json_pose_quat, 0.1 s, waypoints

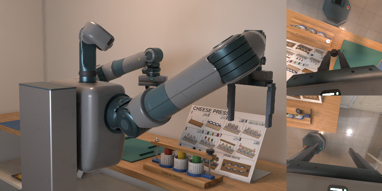R 352 -482 330, 0 0 -100, 0 -100 0, 128. L 525 134 259, 0 1 -100, -47 88 1, 30. Base. Camera -814 -1181 592, 69 71 -14, 72 -70 1
{"right": {"position": [0.352, -0.482, 0.330], "rotation": [0.000, -1.000, 0.000, 0.001], "gripper": 0.128}, "left": {"position": [0.525, 0.134, 0.259], "rotation": [0.001, -0.242, 0.970, 0.004], "gripper": 0.030}, "base": [0.000, 0.000, 0.000]}

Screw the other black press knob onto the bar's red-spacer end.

{"right": {"rotation": [0.000, -1.000, 0.000, 0.000]}, "left": {"position": [0.507, 0.086, 0.221], "rotation": [-0.001, -0.307, 0.952, -0.001], "gripper": 0.020}}
